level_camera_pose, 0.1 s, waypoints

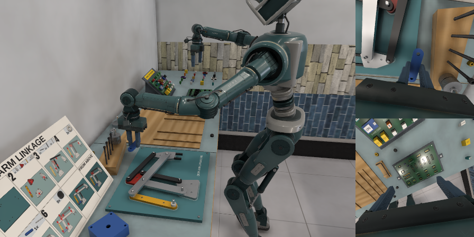R 119 412 1752, 0 100 0, 43 0 90, 110. L -191 577 999, 0 100 1, -95 0 30, 23. Base. Camera 652, 0 42 91, 100 1 0
R530603688500600500543500590110 L452644500500600501405500530023 B500500500

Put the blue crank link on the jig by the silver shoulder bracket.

L452644500500600501404500529016 B496511600
